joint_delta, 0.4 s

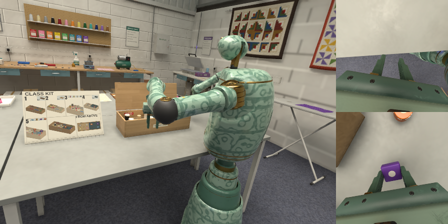R joints 20 100 -48 107 107 -62 16, 307 -534 877, 0 0 -100, 22 -98 0, 47. L joints 83 51 -77 120 -137 118 -32, 414 210 992, 0 0 -100, -87 -49 0, 36. Torso joints 339. Base. Camera 111 1054 1368, 25 -92 -31, -95 -29 10

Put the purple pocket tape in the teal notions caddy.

R513573579578592417670490 L501500501501501501500500 T499 B500500500
